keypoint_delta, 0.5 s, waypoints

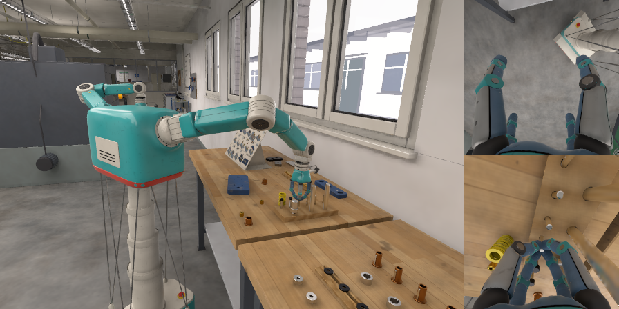R 289 466 1046, 0 100 0, -25 0 -97, 3, tips 0 -8 123, 8 0 123, 0 8 123, -8 0 123. L -547 251 1635, 0 100 0, 77 0 -64, 126, tips 0 73 123, 73 0 123, 0 -73 123, -73 0 123. Base. Camera 529, 0 26 97, 100 -1 0

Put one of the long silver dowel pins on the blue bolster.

R495457508498499495500499504t500511494i484500490m500484490r516500490 L500500500 B500500500
